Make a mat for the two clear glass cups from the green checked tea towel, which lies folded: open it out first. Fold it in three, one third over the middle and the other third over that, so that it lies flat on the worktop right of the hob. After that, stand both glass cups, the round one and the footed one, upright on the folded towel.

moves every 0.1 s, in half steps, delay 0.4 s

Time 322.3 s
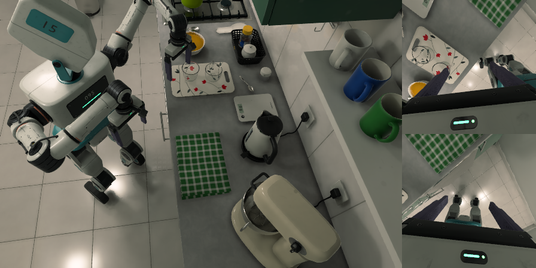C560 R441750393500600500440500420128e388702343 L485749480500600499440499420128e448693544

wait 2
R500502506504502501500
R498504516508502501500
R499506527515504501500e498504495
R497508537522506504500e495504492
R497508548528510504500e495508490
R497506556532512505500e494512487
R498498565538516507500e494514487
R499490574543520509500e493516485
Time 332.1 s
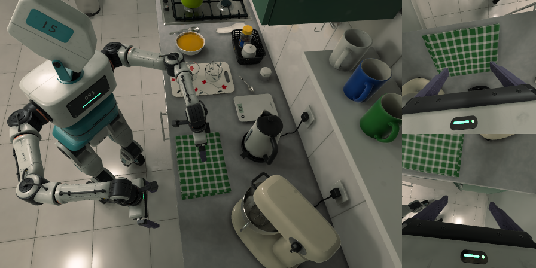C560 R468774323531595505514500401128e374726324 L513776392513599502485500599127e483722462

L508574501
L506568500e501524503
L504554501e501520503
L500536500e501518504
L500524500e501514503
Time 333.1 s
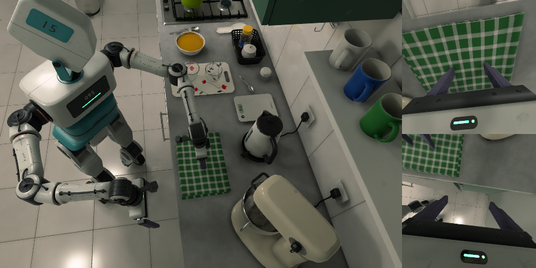C560 R468774323531595505514500401128e374726324 L516807393513599502485500599090e485736463

hold
L500502500
L500506500
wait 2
L500506500
L500508500
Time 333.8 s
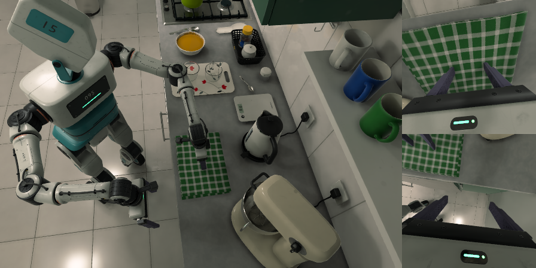C560 R468774322531595505514500401128e374726324 L516808393513599502485500599090e485737463

hold
L500508500500502500500
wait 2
L498506512
L495504526
L496504547
L493504561
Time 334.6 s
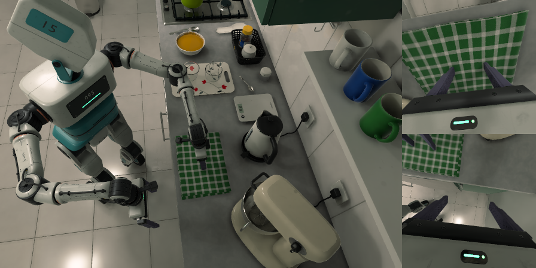C560 R468774323531595505514500401128e374726324 L516809392514599502486500599090e485737463

L493504561
L494500553
L496484535
L498464512502498501490
L489448483501498498487e497470484
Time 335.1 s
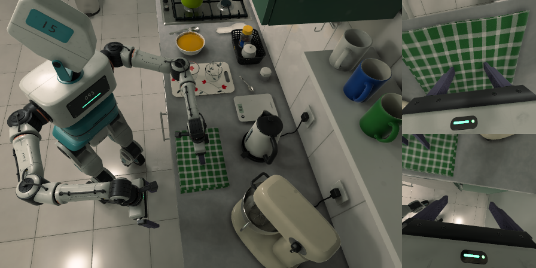C560 R468774323531595505514500401128e374726324 L514809403514599501486501599090e489736476

L478446460501500496475
L468462437502500494500
L458482417502500494487
L453490406501500492500
L451492406501500492488e463488408
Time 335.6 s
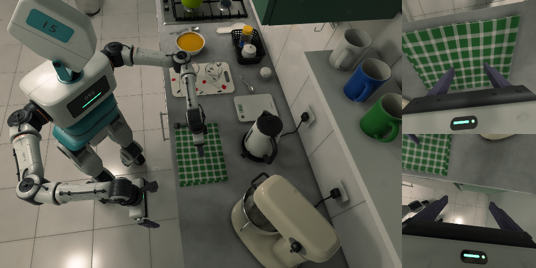C560 R468773323531595505514500401128e374726324 L512800406515599502485500599073e489731477

L453490406501500492500
L454490409499500491500
L461494426498500493500
L474496448500502494500
L488498474
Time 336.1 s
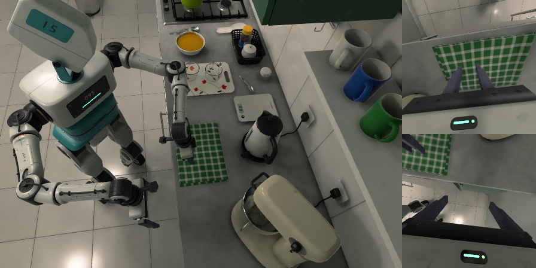C560 R468774323531595505514500401128e374726324 L500795382521598504485499599040e479729452

L496500492
hold
hold
L504514501
L508530503
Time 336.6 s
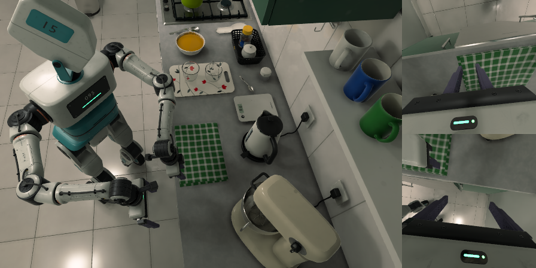C560 R468774322531595505514500401128e374726324 L493794368526596504486499599040e471729440

L512546507499498502500
L514554507
L509548503
L504534501
L500520500
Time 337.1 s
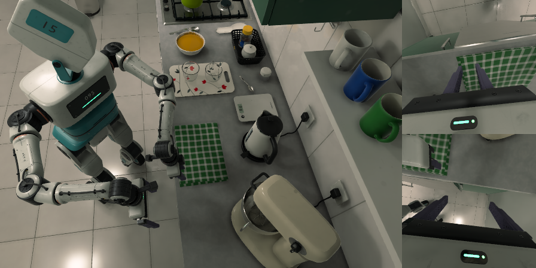C560 R468774323531595505514500401128e374726324 L494798368526597504486500599040e472732441

L500514500
hold
hold
L500506500500500500500
hold
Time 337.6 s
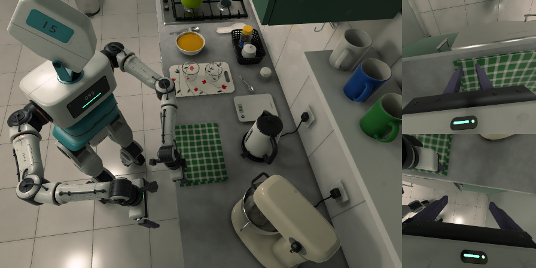C560 R468774322531595505514500401128e374726324 L495808369525597504485500599040e473737441

L499506502500500500490
L499504504500500500490
L500504506500500500490e506494506
L499504508
L498504510500500500490
L498504510
L499504508502500501490
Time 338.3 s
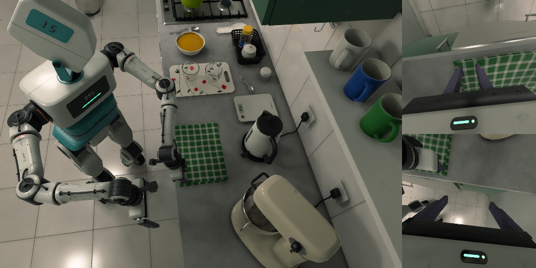C560 R468774323531595505514500401128e374726324 L495808369526597503485501599040e473737442

L499504508502500501490
L498504510500500500494
L498504512500500500494
L497504514
L498504510
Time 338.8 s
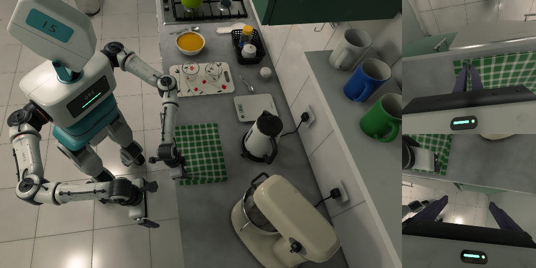C560 R468774323531595505514500401128e374726324 L495808371526597503485501599011e475736444

L500502506
L501492509
L503478516
L507460522
L506448525
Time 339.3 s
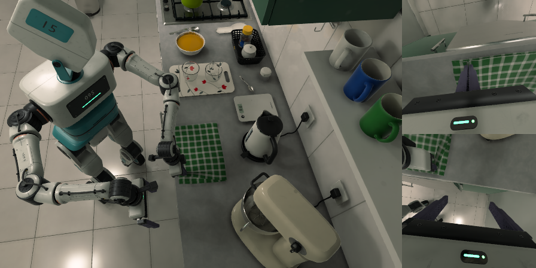C560 R468774323531595505514500401128e374726324 L495808374526596503485501599002e477735447

L504456523
L505468517
L503484510
hold
hold
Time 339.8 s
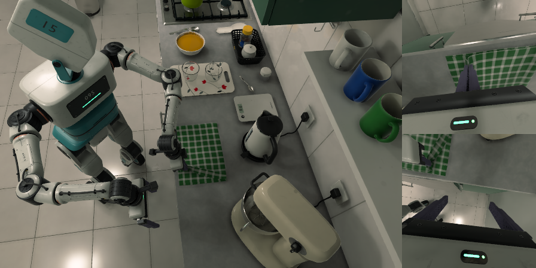C560 R468774323531595505514500401128e374726324 L496799379526596503485501599002e480730453

hold
L498500516
L498500535e516492533
L498504557501500503500e523490555
L499512572501502503523
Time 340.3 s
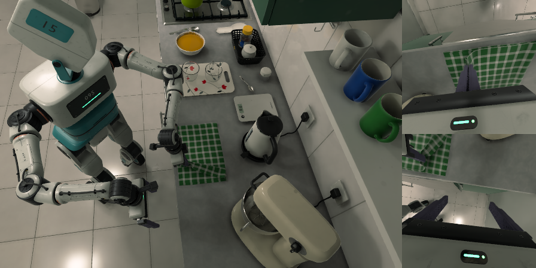C560 R468774322531595505514500401128e374726324 L496796381526597503485501599002e480729454

L501520573
L503524563502500501537
L503520544
L501514526
L500508511
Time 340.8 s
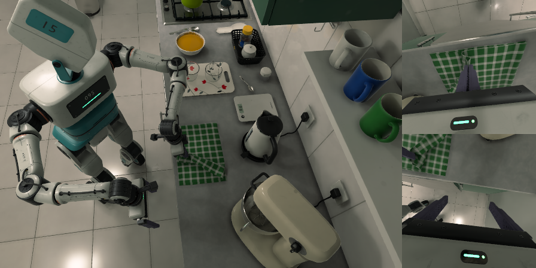C560 R468774323531595505514500401128e374726324 L496798396526597503486501599017e486729469

hold
L499490491
L498480482
L495468462
L494464440
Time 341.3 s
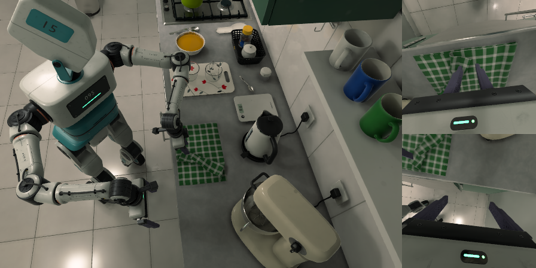C560 R468774323531595505514500401128e374726324 L496802403525597504486500599039e488730475

L493476419
L493492408
L494504404
L497512409
L497512431
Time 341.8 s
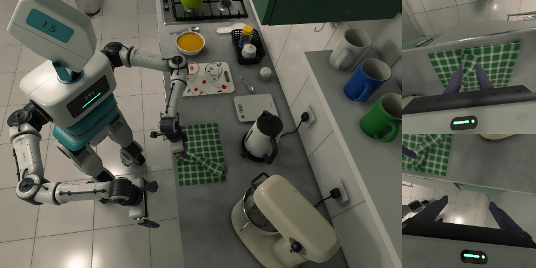C560 R468774323531595505514500401128e374726324 L495794390525597504486499599039e484728462

L497508454
L500504477
hold
hold
hold
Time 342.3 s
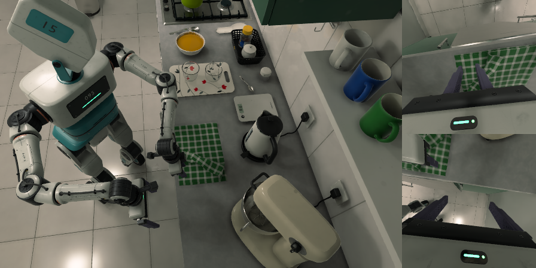C560 R468774322531595505514500401128e374726324 L494796369525597505486499599039e472731441

L503512503498502499500e506496506
L504526506
L505538508500504500500
L506546506500504500500
L505540504498504499500
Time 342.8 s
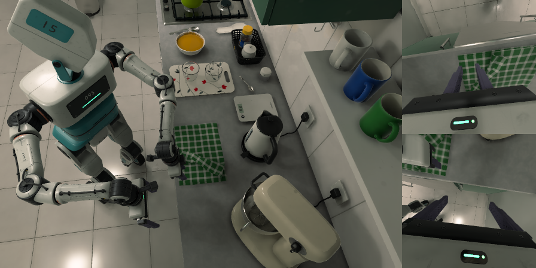C560 R468774322531595505514500401128e374726324 L494798368525597504486500599039e472730441

L501528503
L499518502
L500512500
L500508500
hold
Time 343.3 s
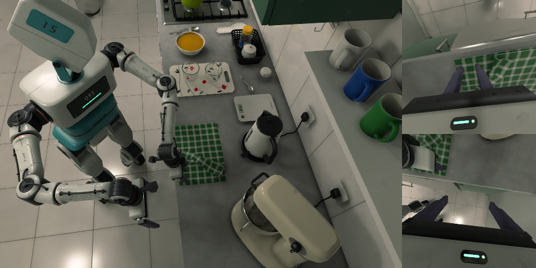C560 R468774323531595505514500401128e374726324 L495808370526597502489501599039e474735443

hold
L499506502500500500492
L500504506500500500490
L499504508502500501490
L498504510502500501490
L498506510
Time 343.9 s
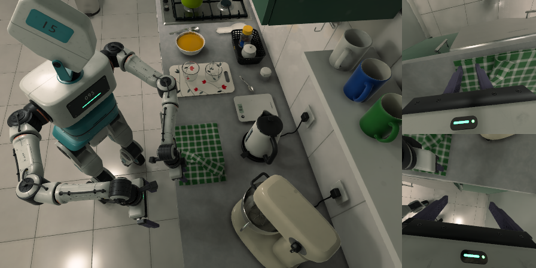C560 R468774323531595505514500401128e374726324 L495808370526597502489501599039e474736444

L499504508500500500490
L498504510500500500490
L498506510500500500495
L500504513502498501495
L499504515
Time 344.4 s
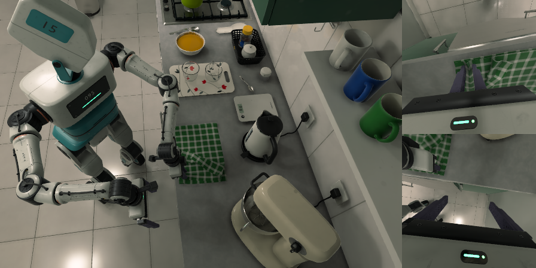C560 R468774323531595505514500401128e374727324 L495808372526596502490501599010e476736446

hold
L500502506
L501492509
L503480514
L507460522
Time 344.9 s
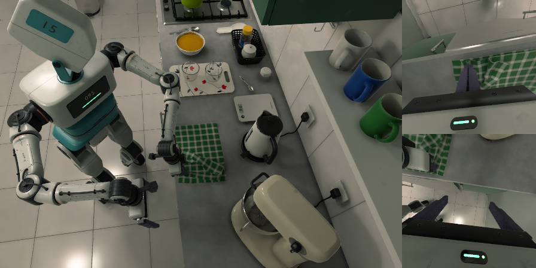C560 R468774323531595505514500401128e374726324 L495808375526596502489501599003e477735448

L505450527
L504456523
L505468517
L503484510
hold
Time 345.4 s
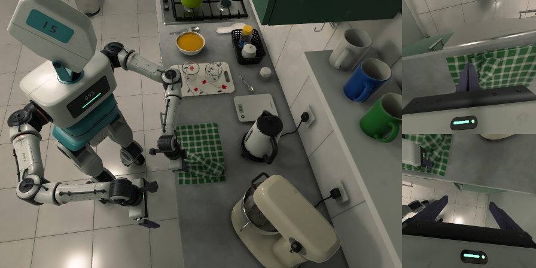C560 R468774323531595505514500401128e374726324 L496801379526596502489501599002e480731453

L500500500
hold
hold
hold
hold
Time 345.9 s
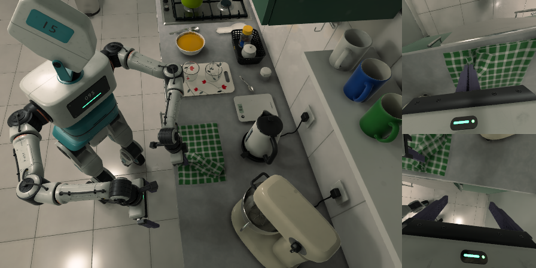C560 R468774323531595505514500401128e374726324 L496796382526597503489500599002e481729455

L499490508497494501500e504488508
L498478516496486501500
L500460530494474500500
R500500500500500500480 L498446540491464501500
R503502503 L499434551489452500500
R505504510499500502460 L498430559487444500500
R511508521499500502460 L498434563485436501500e511468557
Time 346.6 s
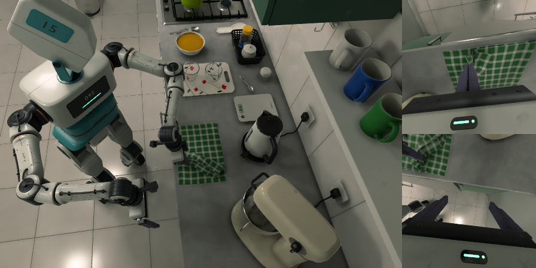C560 R468774323531595505514500401128e374726324 L496793384526597503481502598002e482726459

R516512531499500502460 L500442566485432501500e509470558
R522518544499500504464 L498452565483428500500
R530522553499500504471 L498460565483424500500
R532524558499500504500 L498464565483422500500e500472559
R532524558499500504500 L498470565483420500500e495466562
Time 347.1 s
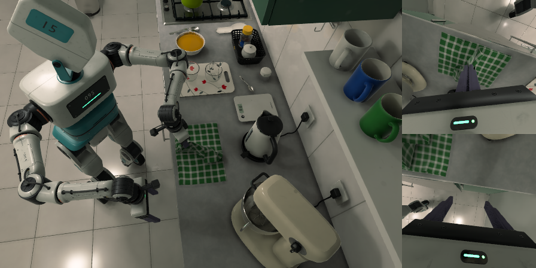C560 R470775326530595504514500401078e377727326 L496775399524597502436514575002e486718474

R530526558 L496478564483420500500e495480560
R531530556499500502500 L498488565483422500500e497496561
R531532556 L498498563483422500500e498504559
R531532556 L499506561483420500500e496508558
R531532554 L497510561483420500500e494510557
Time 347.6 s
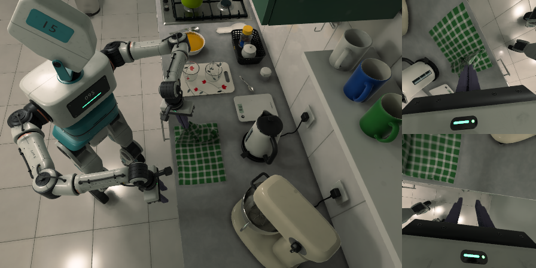C560 R478781341526596503514500401040e387728332 L495765417523597503403523510002e486713491

R530534553 L495512560485424501500e492512557
R525530547500500500500 L498512552487432502500
R522524538 L499510544489442500500
R518518528 L497506531492458499500
R510512519 L499504519494474500500
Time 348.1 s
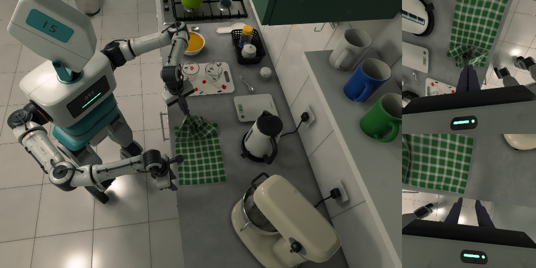C560 R486790356525597503514499401040e397732340 L494766434521598502424518438002e485715508

L499502508497488501500
hold
R500500500 L500500500
hold
hold
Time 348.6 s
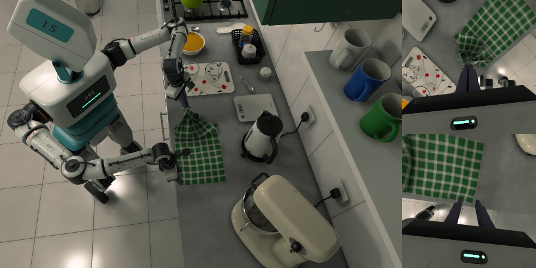C560 R491795364525597503514499401040e401734345 L494768443520598502455512412002e483717515

hold
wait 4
R507512505500502500500
R515526512500506500500
R522542521501508498500
R524548522503510499500
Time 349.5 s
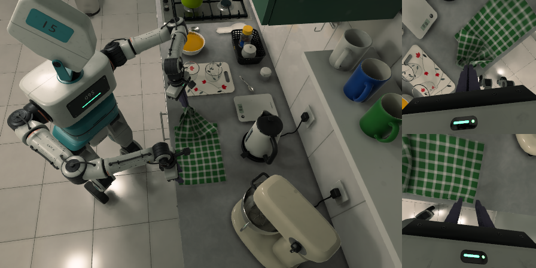C560 R491795364525597503514499401040e401734345 L494768444520598503456511411002e483717516

R516542514
R508532507
R502522501
R500516500
hold
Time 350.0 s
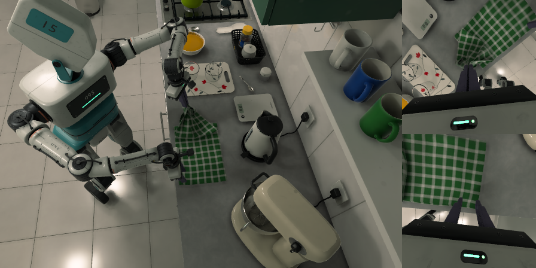C560 R496805368526597503508501400040e405739351 L494768444520598503456511411002e483717516

hold
hold
R501504496500502500491
R500502494500502500490
R501502492500500500490
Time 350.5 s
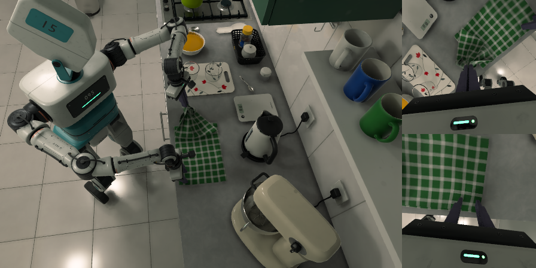C560 R496808369526597502508500400040e405741352 L494768444520598503456511411002e483717516

R500502489500500500490
R502502490500500500490
R502502490500500500490
R501502492500500500490
R499502491500500500491
R500502489500500500495
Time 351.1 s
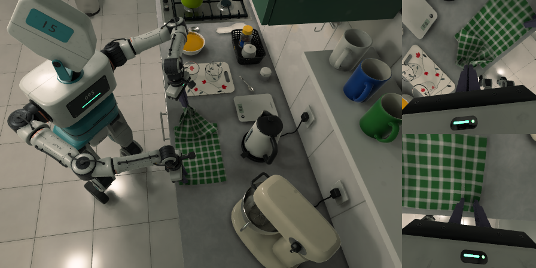C560 R496808367526596502507500400020e405741351 L494768444520598503456511411002e483717516

R501502485500500500495
hold
hold
R501494498
R501482498
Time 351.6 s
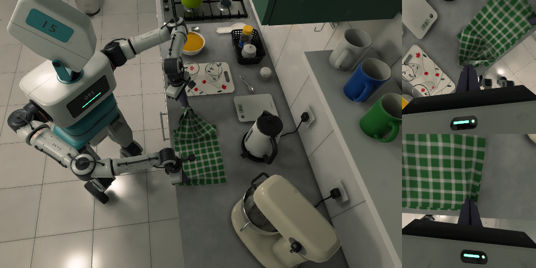C560 R497808364526596503507501400003e405741351 L494768444520598503456511411002e483717516

R501466498
R500458500
R500464500
R500474500
R499488502499500502500
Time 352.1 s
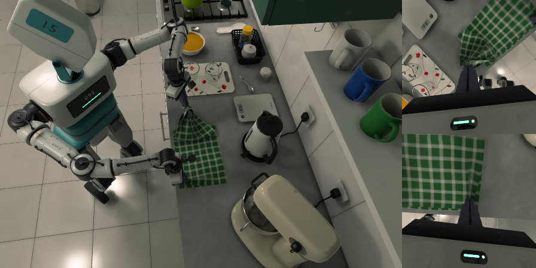C560 R497805364526596503507501400003e405740350 L494768444520598503456511411002e483717516

hold
hold
hold
hold
R500498500
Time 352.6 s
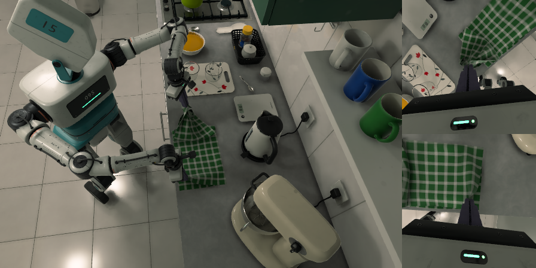C560 R497799364526597502507500400003e405737351 L494768444520598503456511411002e483717516

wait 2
R499492496499500497500e493492489 L499494504499500497500
R498482493500500494500e484486479 L498488510495502496500
R496464488502498488500 L496476518492506493500
R496446482502496484500 L494464528489508490500
R496424475502496477500 L491452535486510486500
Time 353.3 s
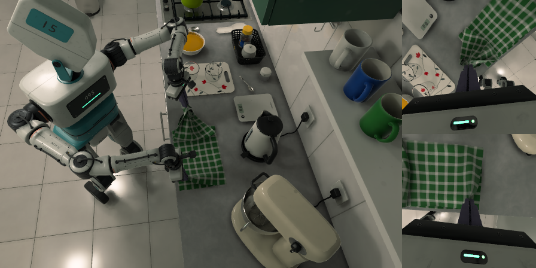C560 R497798364526596502507500400003e405736350 L494767444521598502456511411002e483717516

R493412472503496474500 L491444543482512485500
R492406469504494472500 L490438545481514482500
R492402469503494474500e445474457 L488436545481514482500
R492402469503496475500e449474464 L486436544483514483500e457524559
R489402471504496478500e454478468 L485434541483514483500e455522554
